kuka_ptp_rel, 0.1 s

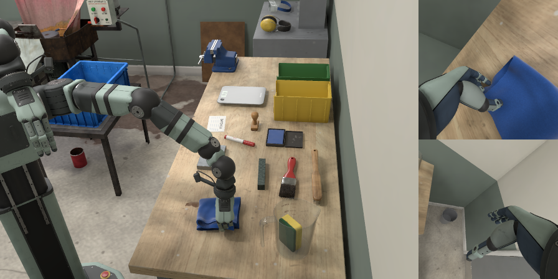R joints 158 -15 65 63 74 -41 -12, 456 92 492, 0 0 -100, 100 0 0, 81, tips 13 -10 103, 18 89 104, 3 90 105, -11 90 102. L joints 101 35 -10 51 -21 -42 -58, 517 497 30, -33 26 -91, -73 54 42, 26, tips 13 -13 105, 13 -66 105, 5 -37 62, -8 -34 56. Torso joints 837. Camera 1294 11 980, -71 42 -57, 55 83 -7

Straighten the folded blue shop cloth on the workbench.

L: PTP_REL {A1 1.10, A2 0.08, A3 -0.81, A4 1.13, A5 -0.13, A6 0.21, A7 -0.25}
L: GRIP(25.8)
